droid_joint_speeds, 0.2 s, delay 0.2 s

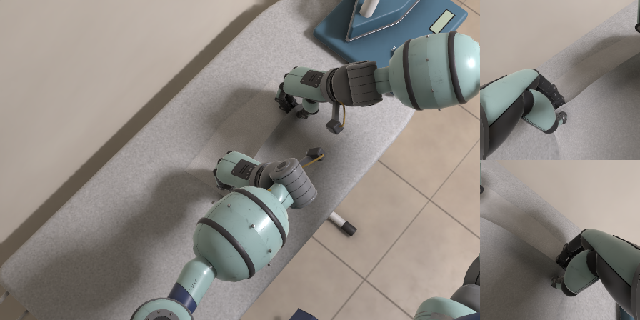R joints -40 117 22 115 66 -33 56, 529 -358 894, 0 1 -100, 100 10 0, 2, tips 16 35 123, 23 58 122, 6 47 125, -10 42 56. L joints 88 -8 -94 85 51 -93 99, 510 -168 894, 1 1 -100, -99 -10 -1, 0, tips 17 -44 121, 23 -59 125, 6 -56 123, -10 -43 56. Torso joints 338. Camera 203 273 2266, 23 -32 -92, -76 -65 4

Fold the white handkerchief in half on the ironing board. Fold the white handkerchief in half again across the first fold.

[0.31, 0.18, 0.04, -0.07, 0.60, -0.14, -0.33, 1.00, 0.002, 0.006, 0.001, 0.000, 0.000, 0.000, 0.000, 0.000, 0.000, 0.000, 0.000, 0.000, 0.21, 0.09, 0.26, 0.01, 0.17, -0.14, -0.22, 1.00, 0.000, 0.000, 0.000, -0.002, 0.006, 0.000, -0.003, 0.008, 0.004, 0.000, 0.000, 0.000, 0.001]
